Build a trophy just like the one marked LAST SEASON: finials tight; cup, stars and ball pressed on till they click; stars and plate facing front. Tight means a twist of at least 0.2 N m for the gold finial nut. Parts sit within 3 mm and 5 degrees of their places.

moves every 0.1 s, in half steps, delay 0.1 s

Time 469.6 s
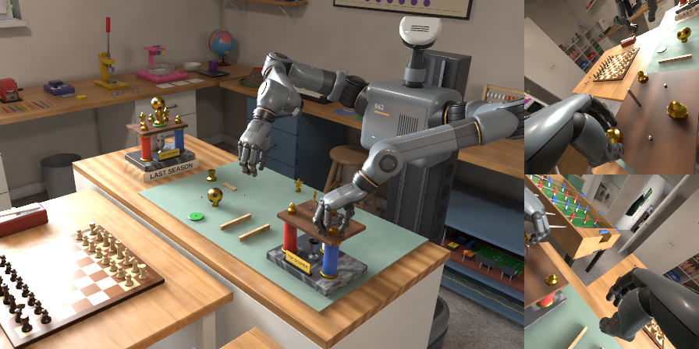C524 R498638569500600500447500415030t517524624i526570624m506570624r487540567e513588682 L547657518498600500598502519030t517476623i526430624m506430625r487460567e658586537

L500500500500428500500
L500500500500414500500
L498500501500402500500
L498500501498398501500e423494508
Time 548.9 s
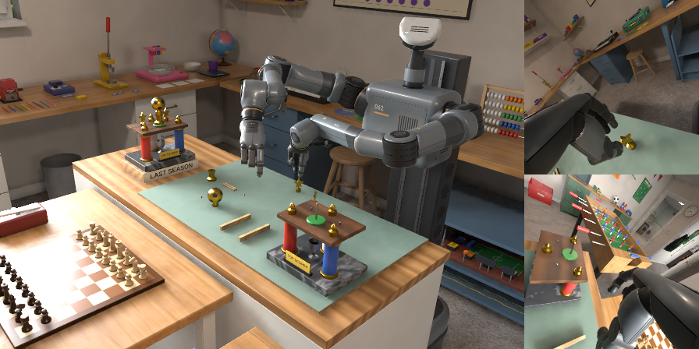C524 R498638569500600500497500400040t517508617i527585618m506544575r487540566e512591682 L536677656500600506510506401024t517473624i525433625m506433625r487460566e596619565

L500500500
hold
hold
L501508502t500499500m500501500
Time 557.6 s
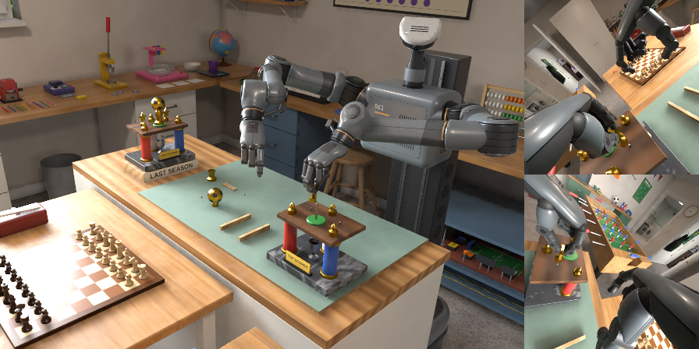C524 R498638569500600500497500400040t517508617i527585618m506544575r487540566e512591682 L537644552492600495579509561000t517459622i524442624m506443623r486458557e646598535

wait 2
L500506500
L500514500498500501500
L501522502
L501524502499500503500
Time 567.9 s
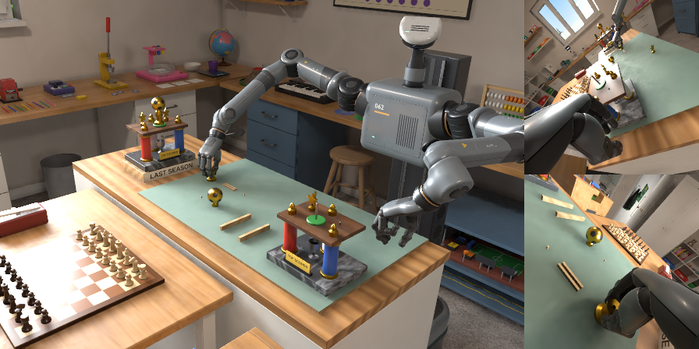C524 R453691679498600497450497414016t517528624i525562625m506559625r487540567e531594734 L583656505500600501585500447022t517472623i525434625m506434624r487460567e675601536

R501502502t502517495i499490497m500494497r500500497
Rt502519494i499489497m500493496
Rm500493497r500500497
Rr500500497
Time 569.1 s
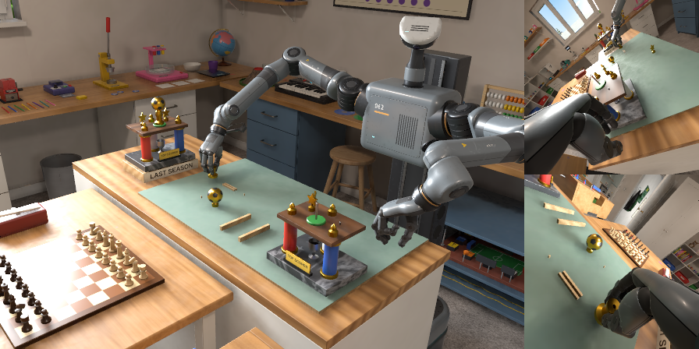C524 R455685676499600497452497413013t516531623i525561625m506559624r487541558e533592736 L583655505500600501585500447022t517472623i525434625m506434624r487460567e675601536

R544464425500484500500
R548466417500484500500
R550466416500482500500
R552466415499482498500
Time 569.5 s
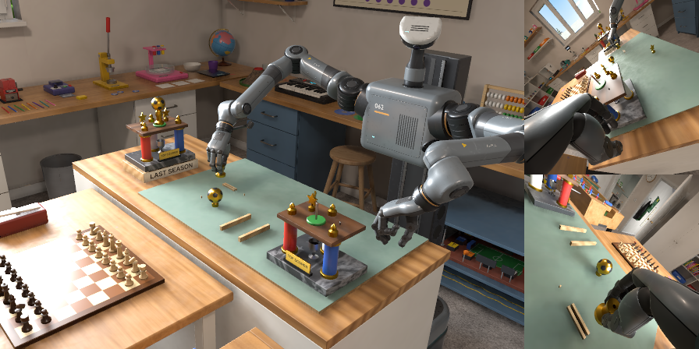C524 R465677659499600497463497407013t516531623i525561625m506559624r487542557e534591736 L583655505500600501585500447022t517472623i525434625m506434624r487460567e675601536

R552468415499482498500
R549468415498482501500
R550466416498482501500
R552466415500482500500
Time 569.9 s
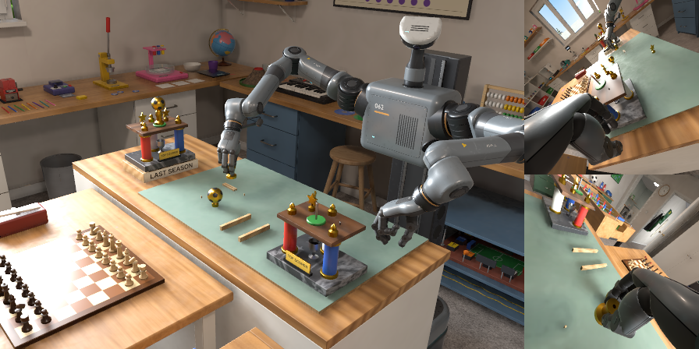C524 R476670640499600497476496403013t516531623i525561625m506559624r487542557e531591734 L583655505500600501585500447022t517472623i525434625m506434624r487460567e675601536

R550466416500482500500
R549468415499482498500
R549468415499482498500t503520494i499487496r500501499e469504461
R550466416500482500500e469500453
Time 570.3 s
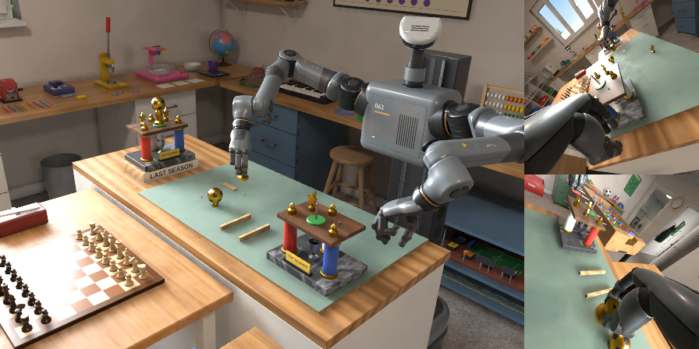C524 R489662619500600497491497400013t516531623i525561625m506559624r486542557e524593726 L583655505500600500585500447022t517472623i525434625m506434624r487460567e675601536

R550466416500484500500
R552468415498484501500
R549466415498482501500
R549466415500482500500
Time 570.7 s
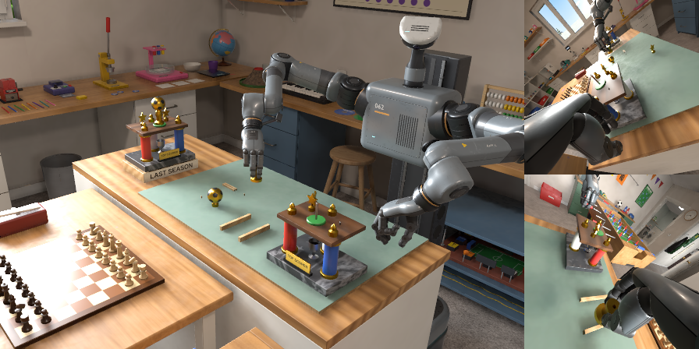C524 R499655603500600497503497400013t516531624i525561625m506559624r486543556e518594717 L583656505500600500585500447022t517472623i525434625m506434624r487460567e675601536

R552466415499482498500e476500427
R550466416499482498500e481496424
R550466416498482501500e484498422
R550466416498482501500e488502417
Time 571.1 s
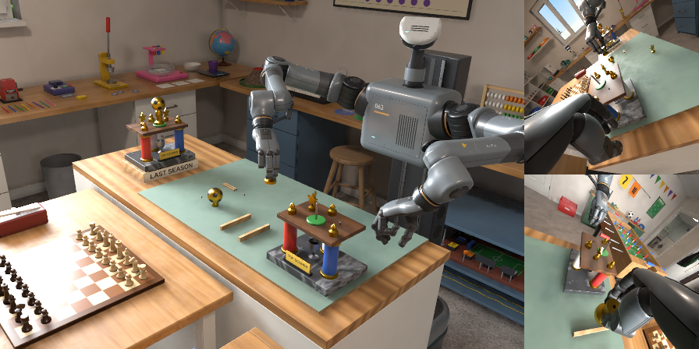C524 R510648584501600497517497401013t516531624i525561625m506559624r486543556e513595701 L583656505500600500585500447022t517472623i525434625m506434624r487460567e675601536

R550466416500484500500e494500415
R550466416500484500500e501496411 L501500502500502500500
R552468415498482501500e507496409
R552472415498482501500e514498405
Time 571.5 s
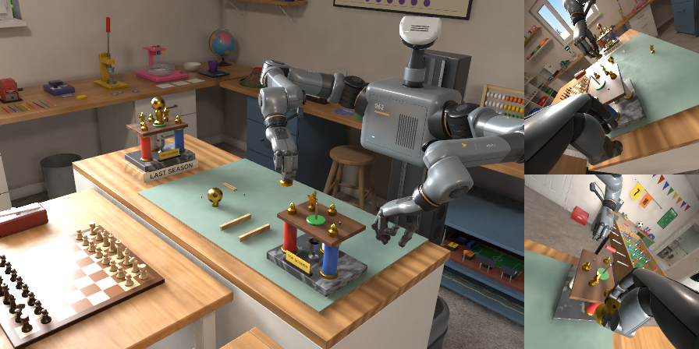C524 R523640563501600497531497405013t516531624i525561625m506559624r486543556e512594676 L583655505500600500585500447022t517472623i525434625m506434624r487460567e675601536

R551476414497482499500e521500405
R549480415497482499500
R548488420498484501500
R541498432498486501500t504520493m500493497
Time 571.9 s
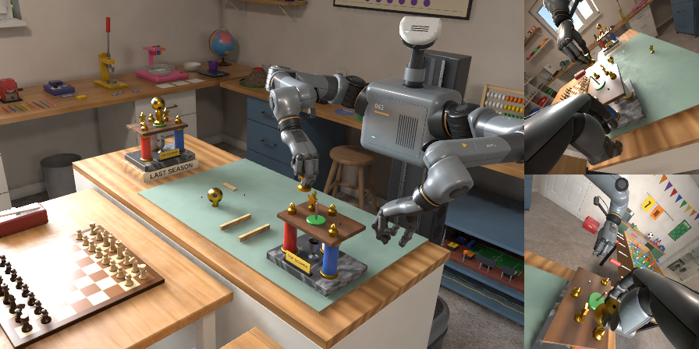C524 R533636546501600497543497410013t516531624i525561625m506559624r486543556e516595660 L583655505500600500585500447022t517472623i525434625m506434624r487460567e675601536

R532504447500490500500
R519504468500494500500
R509504484498496501500
hold
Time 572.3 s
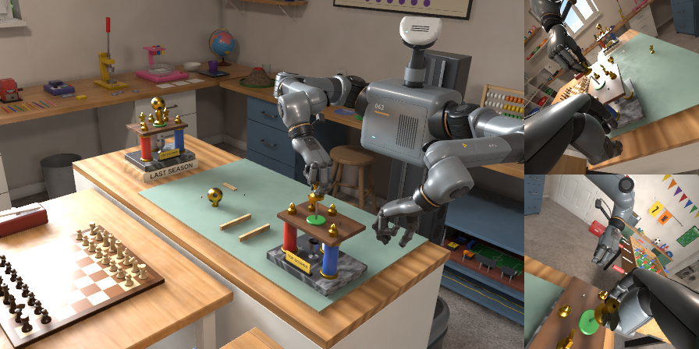C524 R539637536501600498549497413013t517531623i525561626m506559624r486543556e522597647 L583656505500600500585500447022t517472623i525434625m506434624r487460567e675601536

hold
L500500500
R500500500
hold
hold
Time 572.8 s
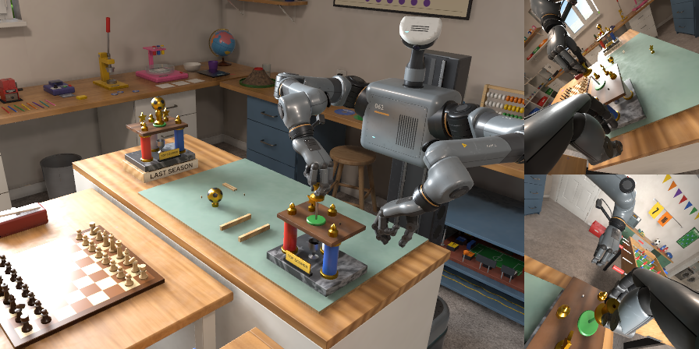C524 R539637535501600497549497413013t517531623i525561626m506559624r486543556e522597646 L583656505500600500585500447022t517472623i525434625m506434624r487460567e675601536

R500504500501500497500
R498510501503500493500
R498514501503500493500
R500516500
R500516500499500498500e498500501
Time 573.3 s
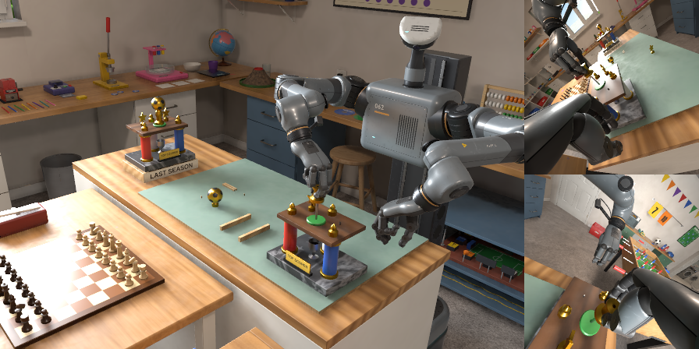C524 R539639536505600499549496413013t517531623i525561626m506559624r486543556e522599646 L583656505500600500585500447022t517472623i525434625m506434624r487460567e675601536

R500512500
R500508500
R500506500
hold
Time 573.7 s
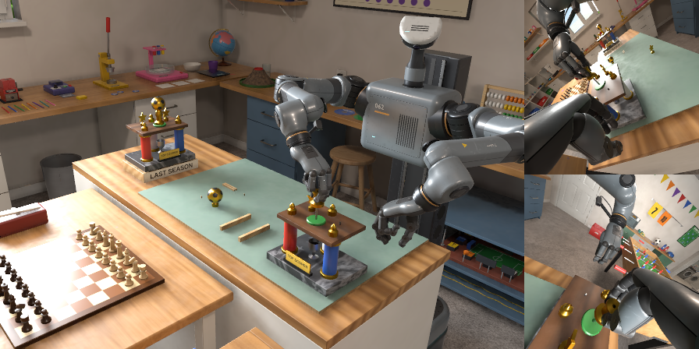C524 R539642535505600498549496413013t517531623i525561626m506559624r486543556e522599646 L583655505500600500585500447022t517472623i525434625m506434624r487460567e675601536

hold
hold
hold
R501508502
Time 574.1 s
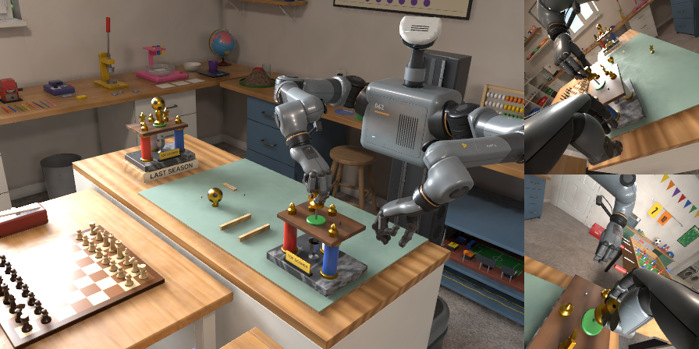C524 R539642535505600498549496413013t517531623i525561626m506559624r486543556e522599646 L583656505500600500585500447022t517472623i525434625m506434624r487460567e675601536

R501520502
R498534501
R498542501
R500536500
